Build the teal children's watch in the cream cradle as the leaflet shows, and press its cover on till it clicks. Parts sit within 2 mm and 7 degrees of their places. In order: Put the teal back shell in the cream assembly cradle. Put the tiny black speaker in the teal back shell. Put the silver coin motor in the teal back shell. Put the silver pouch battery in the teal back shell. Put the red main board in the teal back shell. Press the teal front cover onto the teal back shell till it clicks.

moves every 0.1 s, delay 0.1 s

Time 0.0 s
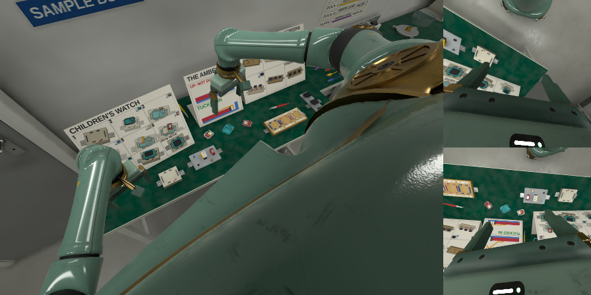C559 R507640378499600499432499427110e570567345 L434664303499600500431500427110e444602232

hold
L496500495
L488500487
R500499499 L480500478
L473500472
L468499467
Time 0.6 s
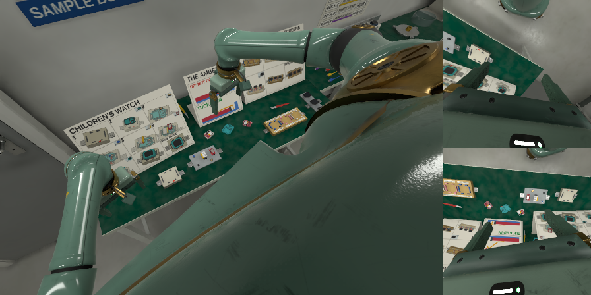C559 R507640378499600499432499427110e570567345 L428664296499600500431500427110e443604227

L465499463
L463500462
L461500460e481504467
L462500460e480502468
L464501462
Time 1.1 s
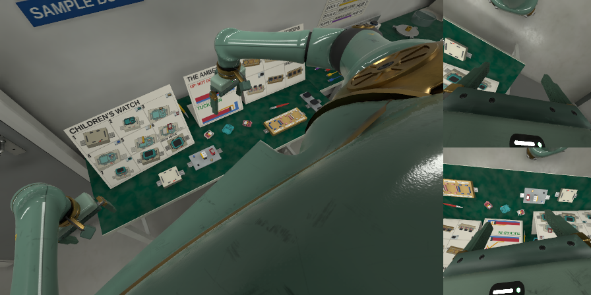C559 R507640378499600499432499427110e570567345 L409663277499600501431500427110e435609211

L468501467
L474500473
L481500479
L487500485
L492499491
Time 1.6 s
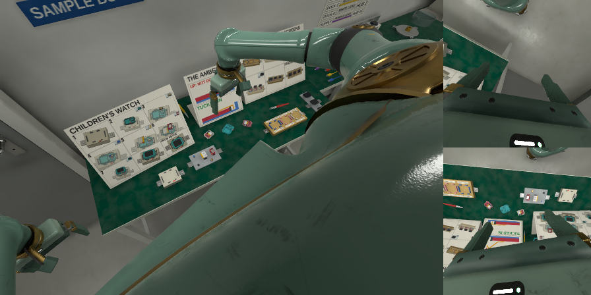C559 R507640378499600499432499427110e570567345 L395664262499600500431500427110e428608198

hold
hold
hold
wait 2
R500499500e501502501 Le499504500
Re501504501 L500499500
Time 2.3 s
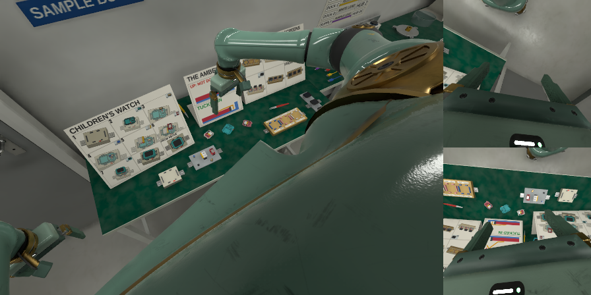C559 R507640378499600499432499427110e570567345 L394664260499600500431500427110e427608197

Re502505501 Le499509500
Re502505501 Le500509501
Re502506501 Le500512501
Re502507502 Le500513501
R500499499e503508502 L500499500e499515502
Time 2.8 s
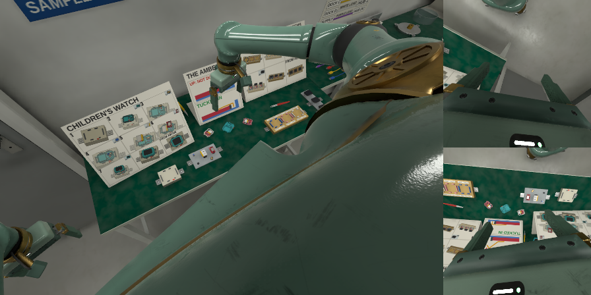C559 R507634378499600500432499427110e571565346 L394658260499600500431500427110e427609197

Re503509502 Le499516502
Re503510502 Le499517503
Re502511502 Le499518504
Re502511502 Le499519504
Re502512502 Le498520505
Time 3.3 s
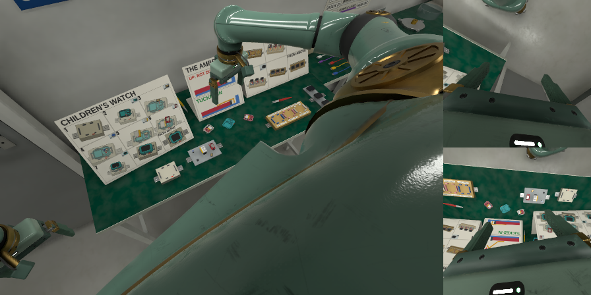C559 R507626377499600500432499427110e573561347 L395650260499600501431500427110e427608197

Re502512502 Le498520505
Re502513502 Le497520505
R500499500e501513502 Le494519505
Re501513502 Le490517503
Re501513502 Le484514499
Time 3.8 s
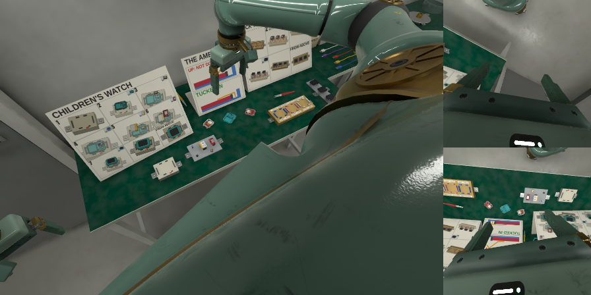C559 R508615377499600500432499427110e575556347 L395639259499600501431500427110e426607199

Re501513502 Le475509494
Re500514502 Le469504491
Re500514502 Le468501490
Re500513502 Le470500492
Re500513503 Le472500494
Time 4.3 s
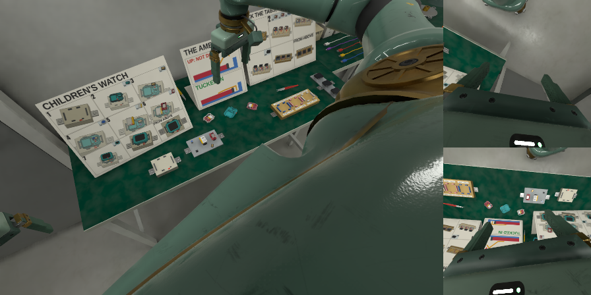C559 R509604376499600500432499427110e576552347 L396628259498600500431499427110e415600195

Re499514503 Le474500495
Re499514503 Le476500496
Re499514503 Le478500498
Re498515503 Le479501499
Re498515503 L500500500e480501499
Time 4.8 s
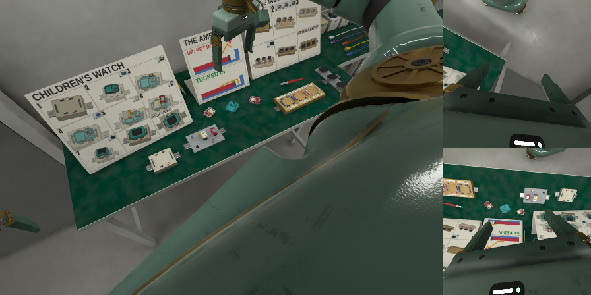C559 R510593375499600500432499427110e577548347 L398617257498600500431499427110e403590191

Re498514503 Le482501500
R500500500e498512503 Le485500500
R500501500e498510502 Le489500500
Re498508502 L500500499e492501500
Re499507502 Le494502500
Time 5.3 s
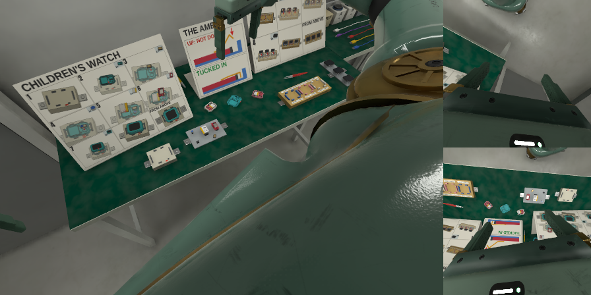C559 R512583373499600500432499427110e578545347 L399607256499600500431499427110e396580190

hold
Re499504501 L500501500e496501501
hold
hold
hold
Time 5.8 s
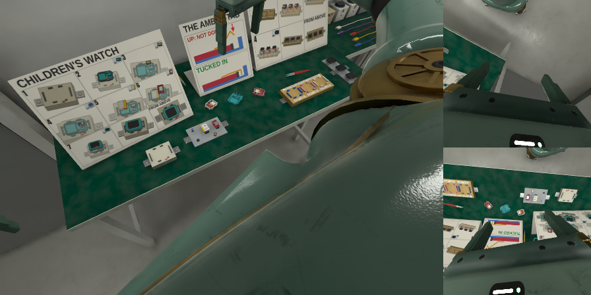C559 R513579372499600499432499427110e578544347 L400603255499600500431499427110e394577189

hold
hold
B503497500
B509491500
B515485500
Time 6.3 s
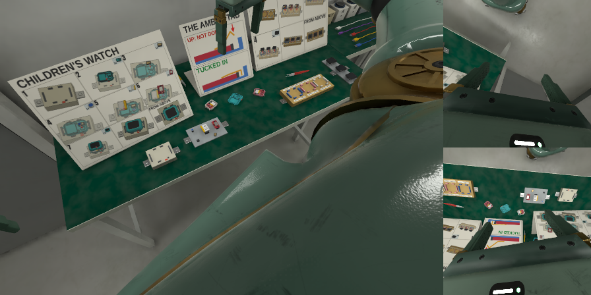C559 R513579373499600500432499427110e578544347 L400603255499600501431500427110e394577189

B520480500
B523477500
B524477500
B521480500
B516484500
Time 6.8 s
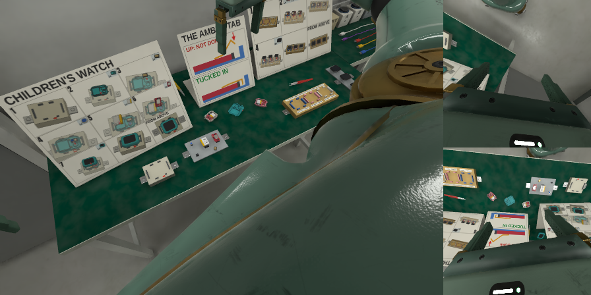C559 R513580372499600499432499427110e578544345 L400603255499600500431499427110e394577187

B509490500
hold
hold
hold
hold
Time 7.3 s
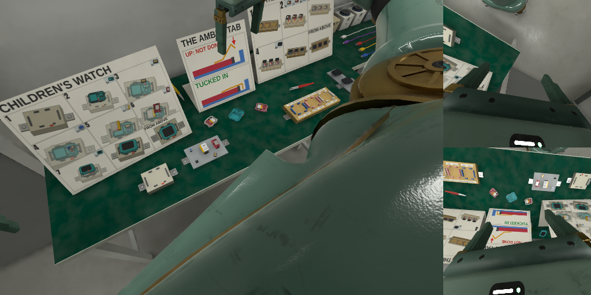C559 R513579373499600499432499427110e578544348 L400603255499600500431500427110e394577190

hold
hold
hold
hold
hold
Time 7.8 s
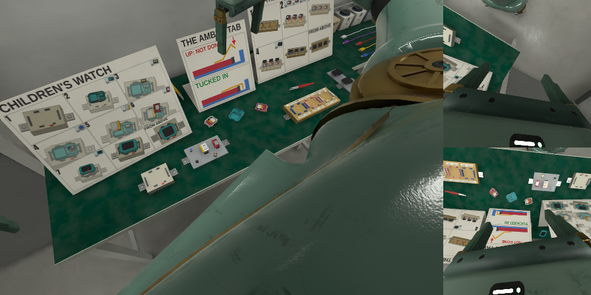C559 R513580373499600499432499427110e578544347 L400604255499600500431500427110e394577189

R500506501
R501512501500498500500
R501521502500490500500
R501529503500481500460
R501538505500472500460
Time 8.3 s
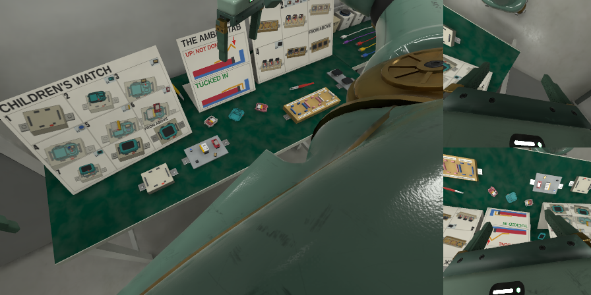C559 R513586373500600499439499421110e579545347 L400604255499600500431500427110e394577189

R502544506500466500466
R503549506500462501500
R504554506501459501500
R503554506501459501500
R502555506501459500500
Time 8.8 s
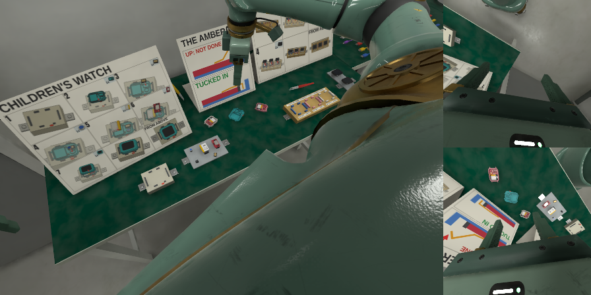C559 R514611376500600499500499400064e580554345 L400603255499600500431500427110e394577189

R502554506501459500500
R502554506501459500500
R503551505501461501500
R503548504500463500500
R502540503501469500500
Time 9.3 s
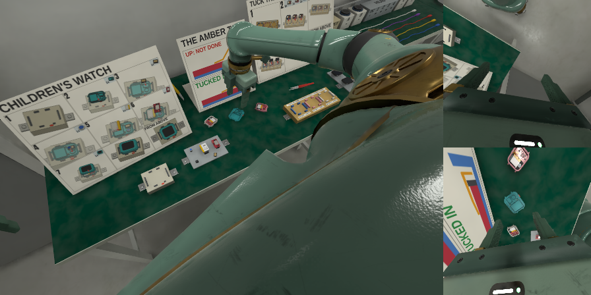C559 R515640379501600499567499426064e576567342 L400604255499600500431500427110e394577189

R500532502501475500500
R500523501501483501500
R500515500501490501500
R500507500501496500500
hold
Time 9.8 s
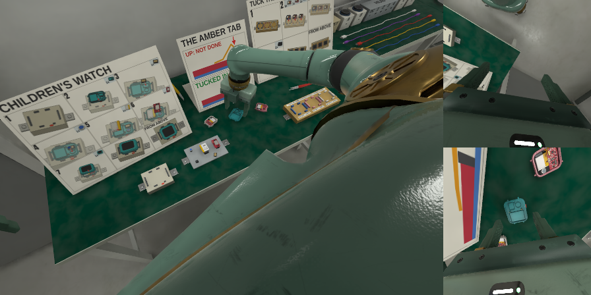C559 R516653379501600499588499453064e572575340 L400604255499600500431500427110e394577189

hold
hold
hold
R500503499
R500506499
R500508499
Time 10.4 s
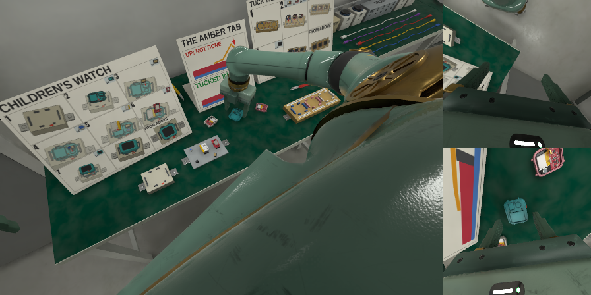C559 R516654379501600500588499452064e572575340 L400604255499600500431500427110e394577189

R500509499
R500509499
R500508500
R500506500
R501504500
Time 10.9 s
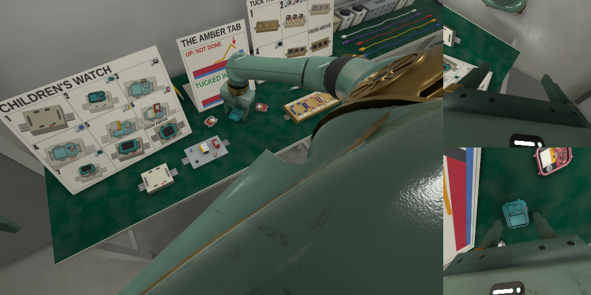C559 R516659379501600500588499452064e570578339 L400604255499600500431500427110e394577189

hold
hold
R500500500500500500479
hold
hold
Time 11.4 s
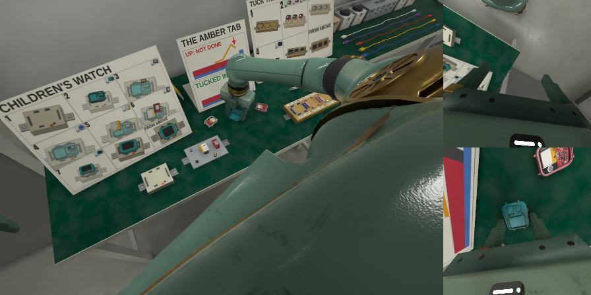C559 R516660379501600500588499452047e570578339 L400604255499600500431500427110e394577189

hold
hold
R500499499500500500495
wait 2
R500500500
R500499500
R500493500
R500486499
R499477498500502500500
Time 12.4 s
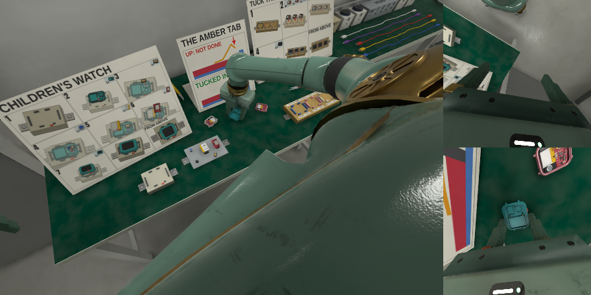C559 R516658379501600500588499452047e570578339 L400604255499600500431500427110e394577189

R496471496499505500500
R490472490499506500500
R482478482499506500500
R474488473500506500500
R466495467500507500500
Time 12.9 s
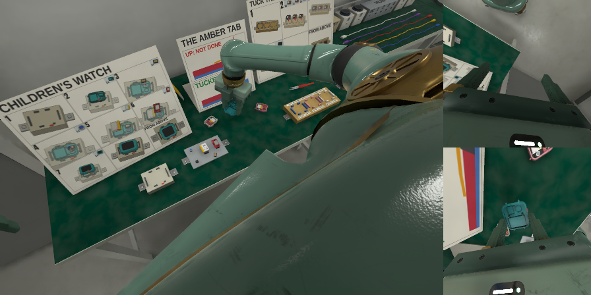C559 R510645373501600499583499445046e573573341 L400604255499600500431500427110e394577189

R462499462500508500500
R461500460499508500500
R460500459499508500500
R459500459500509500500
R460500459500509500500
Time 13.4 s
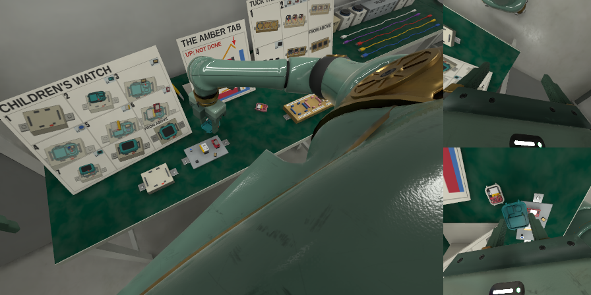C559 R490645353501600499574499433047e562579341 L400604255499600500431499427110e394577189

R460499459500509500500e466518493
R460499460500508501500e464517491
R460499459500508501500e461514490
R461499460500509500500e460511489
R461499460500509500500e459510487
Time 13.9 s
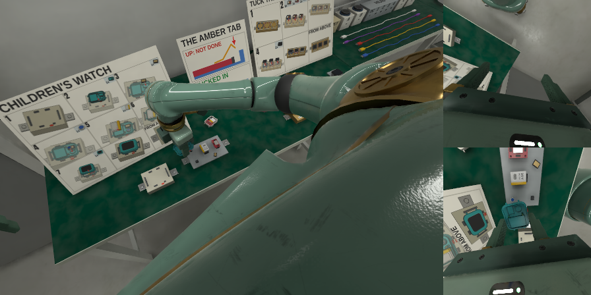C559 R469645331500600499563499422047e544587337 L400603255499600500431499427110e394577189

R463500463500508500500e461509485
R467501466500507501500
R474506473500506501500
R482511481499505501500
R491514490499503500500
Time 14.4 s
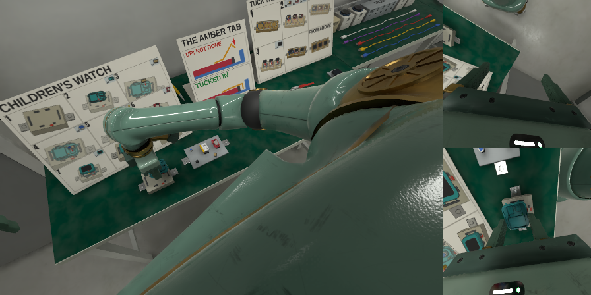C559 R452647314500600499552499414047e525592329 L400603255499600500431500427110e394577189

R498514496500502500500
hold
R501503500
R500500500
hold
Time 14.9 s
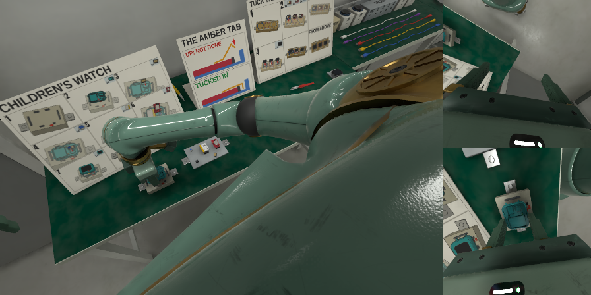C559 R450651313500600499549499413047e522594326 L400603255499600500431500427110e394577189

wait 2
R501500500
R501502499
R501503499
R501504499
R501504500
R500503500
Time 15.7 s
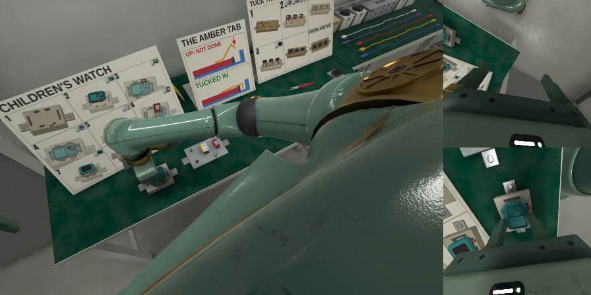C559 R451652312500600499549499413047e522594325 L400603255499600500431500427110e394577189

R500502500
R500502499
hold
R500501500
hold
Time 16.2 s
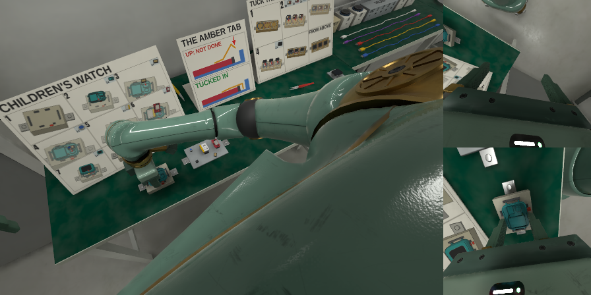C559 R450654312500600499549499413046e522595325 L400603255499600500431500427110e394577189

R500500500
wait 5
R500500500500500500514
R501500500500500500507
hold
R501500500
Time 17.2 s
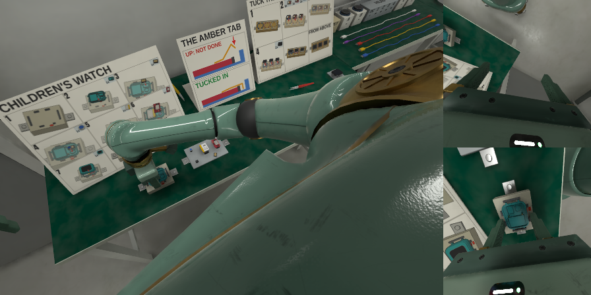C559 R451654312500600499549499413054e522595325 L400604255499600500431500427110e394577189

R500499500
R500494500
R501488500500499500500
R507485503500496500500
R514484506500492500466
R523488511500488500500
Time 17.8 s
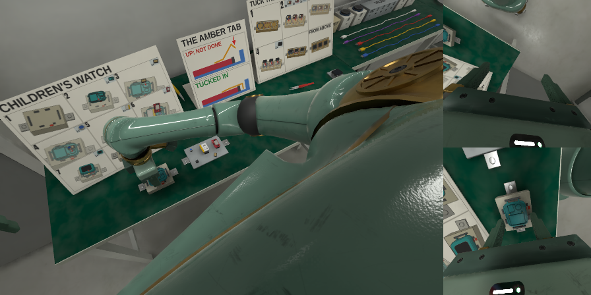C559 R453649313500600499553499415053e525593328 L400604255499600500431500427110e394577189

R531493515500485500500
R537498518500483500500
R540500519500482499500
R540500520500482499500
R540500520500482500500
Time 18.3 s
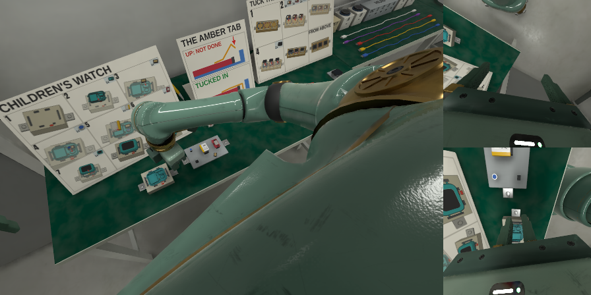C559 R468647321500600500573500432019e540590334 L400603255499600500431500427110e394577189

R540499520500482500500
R539499520500482499500
R538501519500482499500
R536503518500483500500e535488500
R528508514500486500500
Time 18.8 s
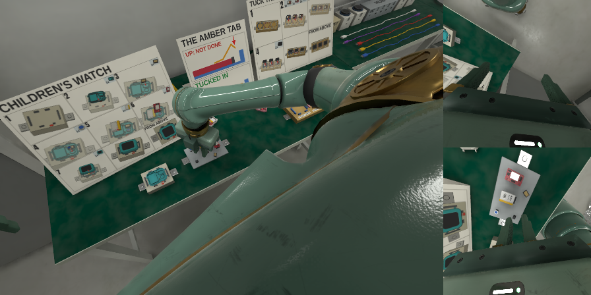C559 R489647332501600500591499459019e560583339 L400603255499600500431500427110e394577189

R520513510500489500500
R511515506500492500500
R505514502500495500500
R501508501
R500503500
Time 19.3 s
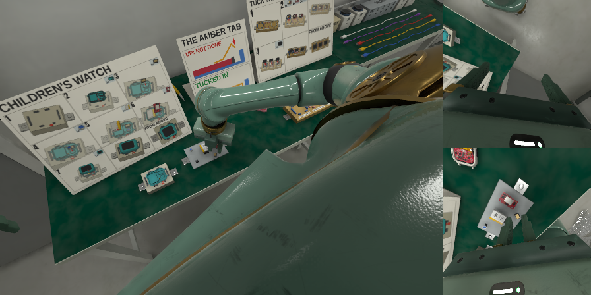C559 R498653336500600499597500477019e569581337 L400603255499600500431500427110e394577189

hold
hold
R500502499500495500496
R500504499500490500500
R500506499500489499500
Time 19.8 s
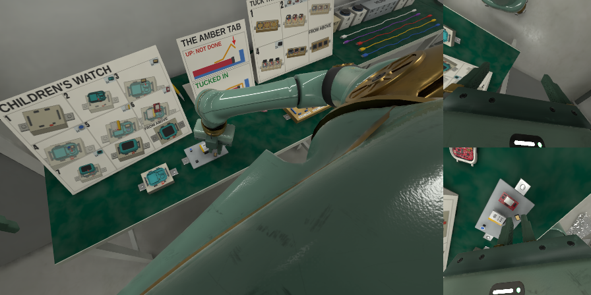C559 R498654336500600500598499482015e568582337 L400603255499600500431500427110e394577189

R500507499500489500500
R500507499500493500500
R501506499
R500504500
R500503500
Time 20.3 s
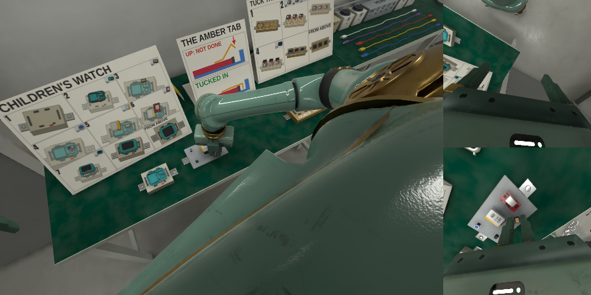C559 R498658336501600500600499494015e568583336 L400603255499600500431500427110e394577189

hold
hold
hold
R500499500500500500492
hold
hold
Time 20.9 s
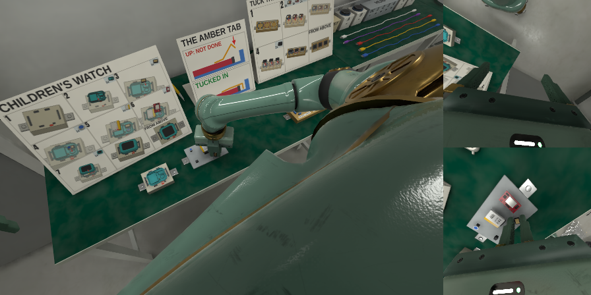C559 R498658336501600500600499494009e567583336 L400603255499600500431500427110e394577189

hold
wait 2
R500494500
R499486499500502500500
R496478498500508500500
R491475496500514500500
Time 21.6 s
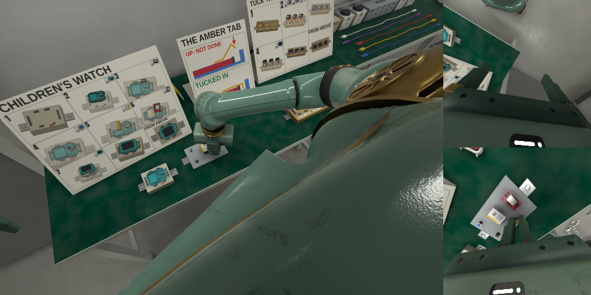C559 R497654336501600500600499492009e568582337 L400603255499600500431500427110e394577189

R482479492500517500500
R474487488500518500500
R470494486500519500500
R468498485500520500500
R468500484500520500500
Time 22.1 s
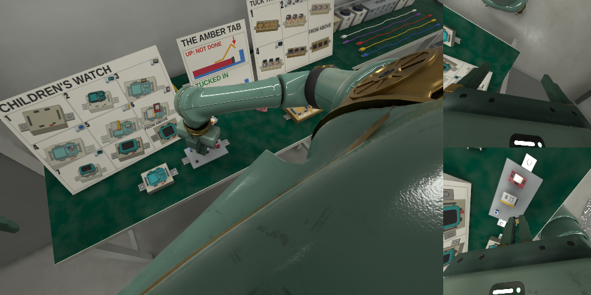C559 R486647331501600500592499460009e559584338 L400603255499600500431500427110e394577189

R467500485500519500500
R467499485500519500500
R467499484500519500500
R468499485500519500500
R468500486500519500500
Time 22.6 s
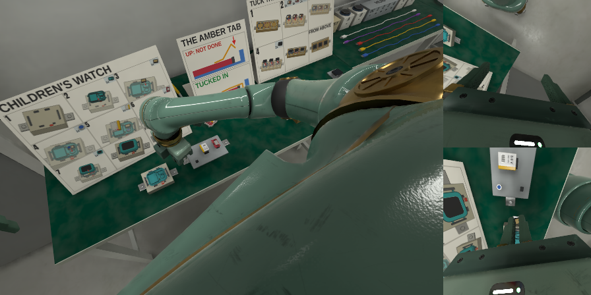C559 R468647322501600499572499431009e541589335 L400603255499600500431499427110e394577189

R470503487500518501500e470508486
R475506489501516501500
R485509492501512500500
R494510497500507500500
R499507499
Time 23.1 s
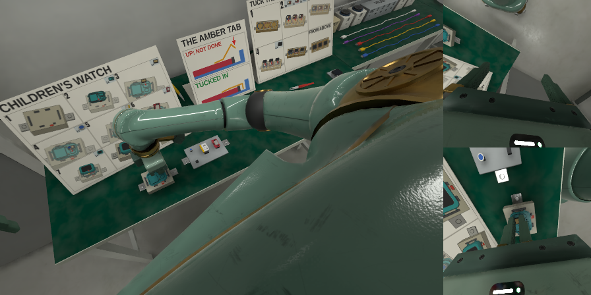C559 R456650317501600499550499414009e527593329 L400604255499600500431500427110e394577189

hold
hold
hold
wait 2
R500501501
R500502501
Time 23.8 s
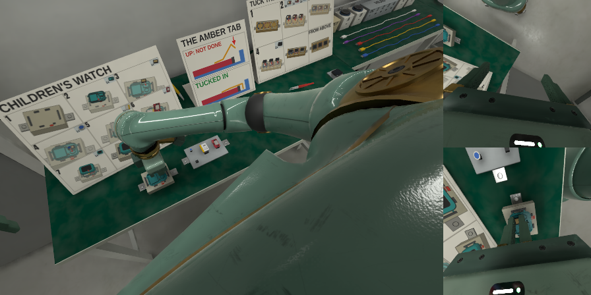C559 R455652317501600499550499413009e527593328 L400604255499600500431500427110e394577189

R500502500
R500501500
R500502500
R500503500
hold
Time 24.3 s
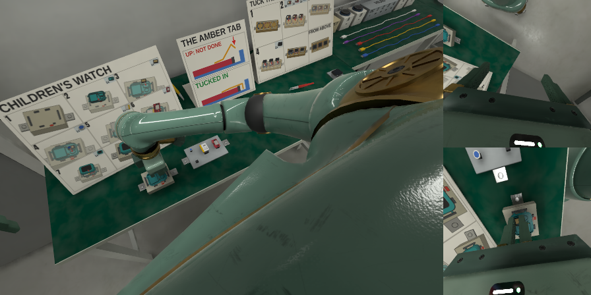C559 R455653317501600499550499413009e527594328 L400604255499600500431500427110e394577189

R500501500
R500501500
hold
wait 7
R501500500500500500508
hold
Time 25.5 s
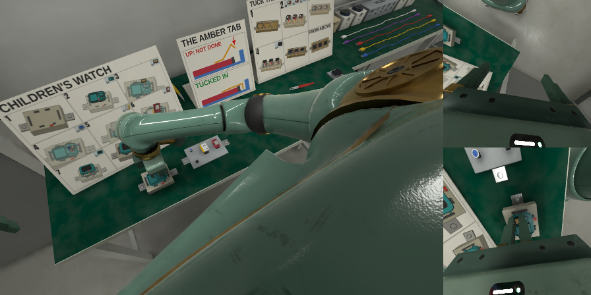C559 R455653317501600499550499413009e527594328 L400604255499600500431500427110e394577189

hold
hold
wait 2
R501494500
R502488501
R507485507
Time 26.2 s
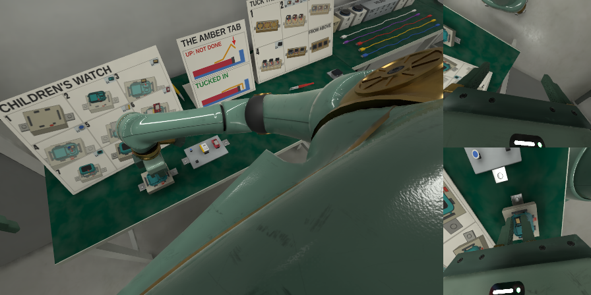C559 R455653317501600499550499413017e527594328 L400604255499600500431500427110e394577189

R514487514500500500505
R523492522
R530496529
R533499532500500500500
R533500532500500500505
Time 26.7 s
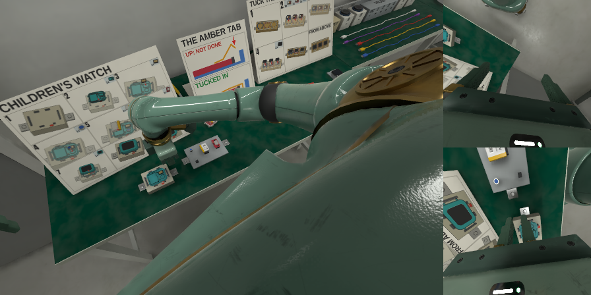C559 R464648326500600499549499413017e537590334 L400604255499600500431500427110e394577189

R528503527
R521506521500500500497
R512510513
R506511506
hold
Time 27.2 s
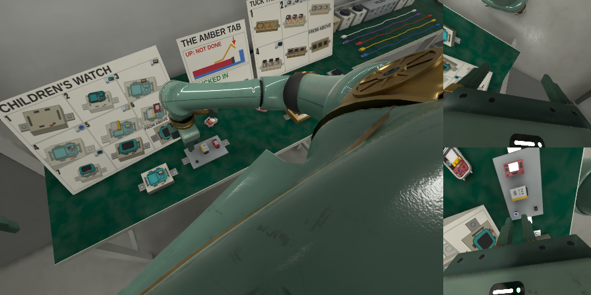C559 R476650339500600499549499413019e549587337 L400604255499600500431500427110e394577189

R501502500
R500500499
hold
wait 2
R500503500
R500506501
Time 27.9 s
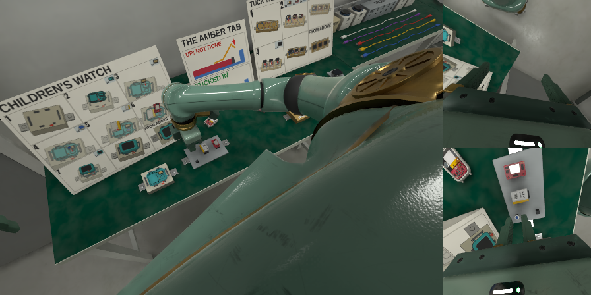C559 R477652339500600499550499413019e549588337 L400604255499600500431500427110e394577189

R500508501
R500508501
R500507500
R500505499
hold
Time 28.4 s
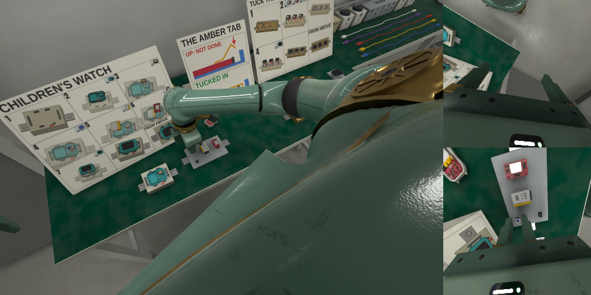C559 R477656340500600499550499413019e549589335 L400604255499600500431500427110e394577189

hold
hold
R500500500500500500489
hold
hold
hold
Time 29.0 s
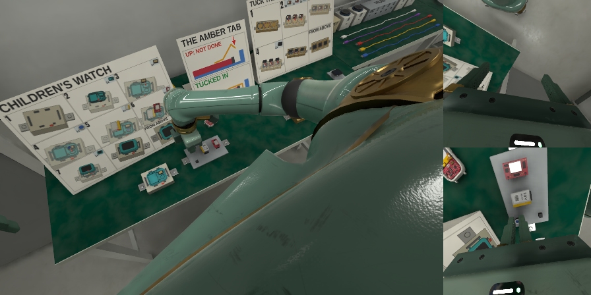C559 R477656340500600499550499413009e549589335 L400604255499600500431500427110e394577189

R501499500500500500497
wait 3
R500494500
R500488499
R497483496
R494482492
R488484484
